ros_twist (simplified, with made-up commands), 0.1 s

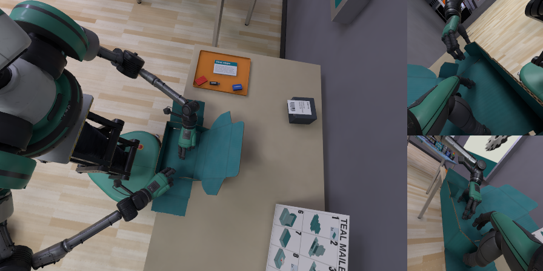R 401 -112 840, 20 28 -94, 55 76 35, 64, tips 16 6 125, 24 86 125, 7 85 125, -10 40 66, -22 38 60. L 449 60 795, 1 -3 -100, 0 100 -3, 96, tips 15 12 122, 24 -106 124, 6 -106 125, -10 -40 66, -21 -39 60. Base. Camera 538 -208 1756, -1 33 -94, 98 17 5

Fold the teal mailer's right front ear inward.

right_twist: {linear: {x: 0.068, y: 0.101, z: 0.000}, angular: {x: -0.01, y: 0.01, z: -0.75}}
right_gripper: {position: 0.063}
right_thumb: {thumb_x: 0.000, thumb_y: 0.000, thumb_z: 0.000}
right_index: {index_x: 0.000, index_y: 0.000, index_z: 0.000}
right_middle: {middle_x: 0.000, middle_y: 0.000, middle_z: 0.000}
right_ring: {ring_x: 0.000, ring_y: 0.000, ring_z: 0.000}
right_little: {little_x: 0.000, little_y: 0.000, little_z: 0.000}
left_twist: {linear: {x: 0.000, y: 0.000, z: 0.000}, angular: {x: 0.00, y: 0.00, z: 0.00}}
left_gripper: {position: 0.088}
left_thumb: {thumb_x: 0.000, thumb_y: 0.000, thumb_z: 0.000}
left_index: {index_x: 0.000, index_y: 0.000, index_z: 0.000}
left_middle: {middle_x: 0.000, middle_y: 0.000, middle_z: 0.000}
left_ring: {ring_x: 0.000, ring_y: 0.000, ring_z: 0.000}
left_little: {little_x: 0.000, little_y: 0.000, little_z: 0.000}
cmd_vel: {linear: {x: 0.000, y: 0.000}, angular: {z: 0.00}}
